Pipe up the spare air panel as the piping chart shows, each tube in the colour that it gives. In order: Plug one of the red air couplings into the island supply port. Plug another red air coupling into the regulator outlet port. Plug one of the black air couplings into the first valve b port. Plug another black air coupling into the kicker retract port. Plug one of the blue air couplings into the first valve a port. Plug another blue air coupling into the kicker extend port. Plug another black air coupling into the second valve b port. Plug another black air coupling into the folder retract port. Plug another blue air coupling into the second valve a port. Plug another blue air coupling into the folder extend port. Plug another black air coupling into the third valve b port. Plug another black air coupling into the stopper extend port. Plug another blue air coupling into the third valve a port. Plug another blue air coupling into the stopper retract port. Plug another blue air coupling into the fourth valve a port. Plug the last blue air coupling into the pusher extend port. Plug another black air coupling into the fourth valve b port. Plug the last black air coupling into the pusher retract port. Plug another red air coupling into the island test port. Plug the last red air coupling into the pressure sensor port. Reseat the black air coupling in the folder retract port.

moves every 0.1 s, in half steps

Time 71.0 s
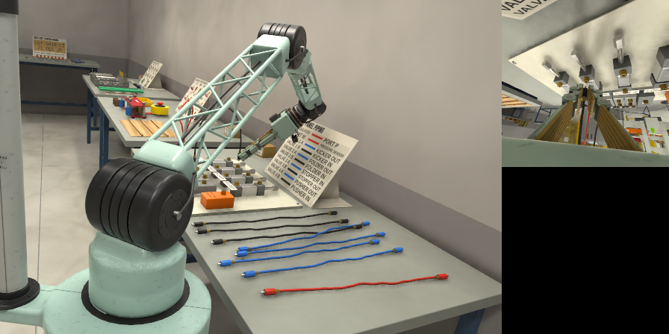C516 R506603646430571505493500400014e521494544

R500508500
R498512501
R498512501
R500512500501500502500
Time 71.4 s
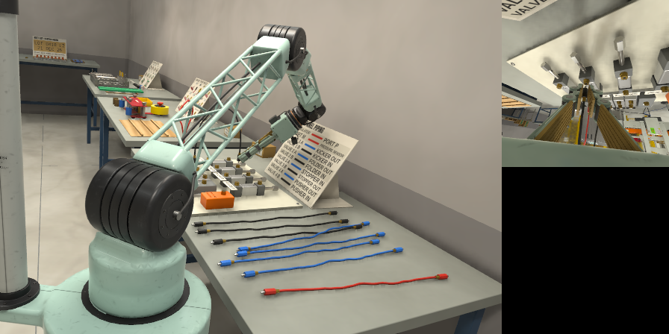C516 R506605646429571505494500400014e521495545

R500510500
R500510500
R500510500
R500514500
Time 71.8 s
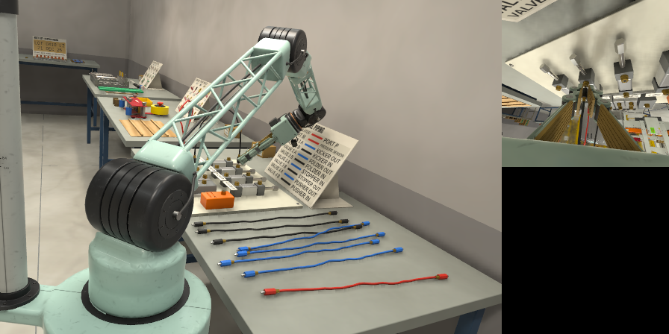C516 R506607646429570505494501400014e521496545

R500516500499500498500
R500518500
R500520500
hold
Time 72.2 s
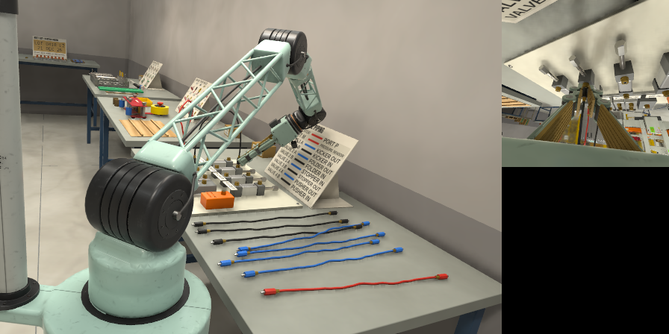C516 R506608646428569505494500400014e522497546

hold
hold
R500504500
R500500500
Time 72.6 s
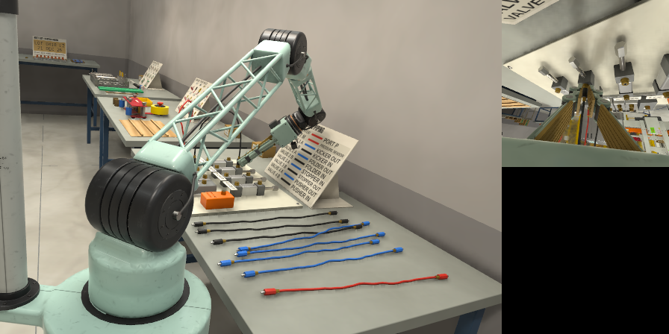C516 R506609646428570505494500400014e522497546

R500498500
hold
R500498500
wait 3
R500498500500500500511
hold
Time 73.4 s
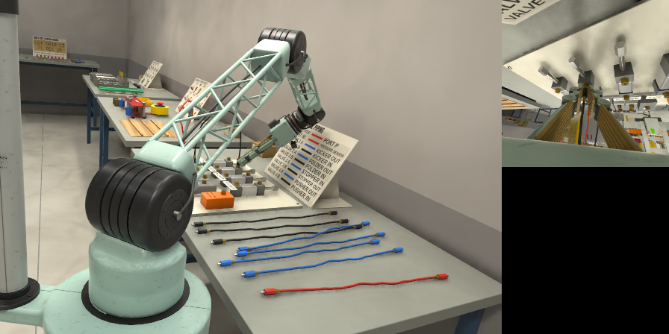C516 R506609646429571505494500400014e521497546

hold
hold
hold
hold
R507492500
